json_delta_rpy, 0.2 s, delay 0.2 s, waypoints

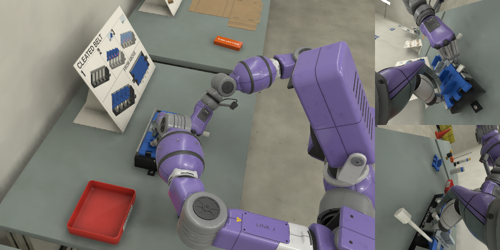R 570 -183 882, 57 6 -82, -11 99 0, 15, tips 15 25 124, 15 68 125, 6 43 74, -10 40 66. L 636 -93 932, 50 5 -86, -10 99 0, 22, tips 15 -28 125, 24 -65 125, 7 -65 125, -10 -40 66. Base. Camera 322 687 1818, 19 -69 -70, -94 -33 7

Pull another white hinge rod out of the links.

{"right": {"position": {"x": 1.4, "y": -0.4, "z": -3.3}, "rotation": {"roll": 0.1, "pitch": -0.4, "yaw": -0.6}, "grip": 0.10, "thumb": {"thumb_x": 0.1, "thumb_y": 4.1, "thumb_z": 0.2}, "index": {"index_x": 0.0, "index_y": -5.0, "index_z": 0.0}, "middle": {"middle_x": -0.1, "middle_y": 0.1, "middle_z": -0.1}, "ring": {"ring_x": 0.0, "ring_y": 0.3, "ring_z": -0.5}}, "left": {"position": {"x": -0.1, "y": 0.0, "z": 0.0}, "rotation": {"roll": -0.1, "pitch": -0.6, "yaw": 0.0}, "thumb": {"thumb_x": -0.1, "thumb_y": -0.1, "thumb_z": 0.0}, "index": {"index_x": 0.1, "index_y": -0.2, "index_z": 0.0}, "middle": {"middle_x": 0.3, "middle_y": 0.3, "middle_z": 0.2}, "ring": {"ring_x": 0.0, "ring_y": 0.0, "ring_z": -0.7}}, "base": {"forward": 0.5, "left": 0.0, "turn_left": 0.0}}
